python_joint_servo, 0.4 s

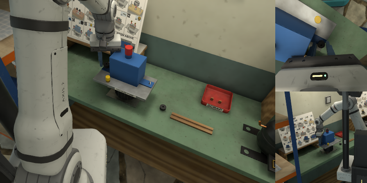R joints -77 18 111 0 51 -16, 167 458 130, 0 0 -100, -100 -5 0, 32. Torso joints 455. Base. Camera 206 -188 648, 11 68 -72, 99 -8 8
arm.servo_j([-1.342, 0.309, 1.935, -0.003, 0.897, -0.281])
arm.gripper.move(0.032)
torso.move(0.455)
base.move(0.000, 0.000, 0.000)

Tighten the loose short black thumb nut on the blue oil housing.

arm.servo_j([-1.341, 0.312, 1.933, -0.001, 0.897, -1.205])
